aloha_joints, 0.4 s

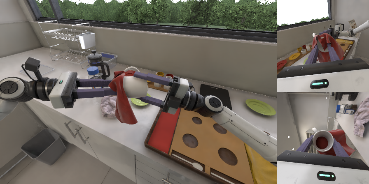R joints 32 46 -39 114 131 -25 25, 481 -13 237, 33 94 14, -3 15 -99, 79. L joints 40 54 -32 113 122 -47 -49, 466 67 243, 21 -96 -15, -98 -22 0, 41. Torso joints 339. Base. Head -3 39. Camera 156 -4 469, 78 -4 -63, -5 -100 0
[0.703, 0.942, -0.565, 1.974, 2.138, -0.826, -0.850, 0.32, 0.566, 0.801, -0.688, 1.998, 2.294, -0.435, 0.436, 0.62, 0.339, 0.000, 0.000, 0.000, -0.053, 0.680]

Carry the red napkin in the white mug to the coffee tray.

[0.710, 0.950, -0.567, 1.997, 2.129, -0.814, -0.823, 0.45, 0.566, 0.798, -0.689, 2.000, 2.293, -0.430, 0.437, 0.54, 0.339, 0.000, 0.000, 0.000, -0.054, 0.680]
